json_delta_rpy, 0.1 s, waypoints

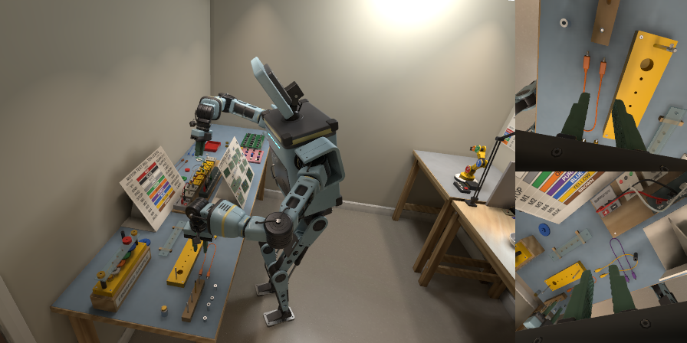R 470 -147 347, 18 20 -96, -67 -69 -27, 21. L 507 288 133, -3 -4 -100, 92 -39 -1, 30. Base. Camera 570 1153 995, -26 -83 -49, -96 26 8

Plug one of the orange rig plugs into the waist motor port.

{"right": {"position": {"x": 0.1, "y": 0.2, "z": 0.4}}, "left": {"position": {"x": 9.0, "y": 9.5, "z": -54.2}, "rotation": {"roll": 2.3, "pitch": -1.9, "yaw": 3.8}}}
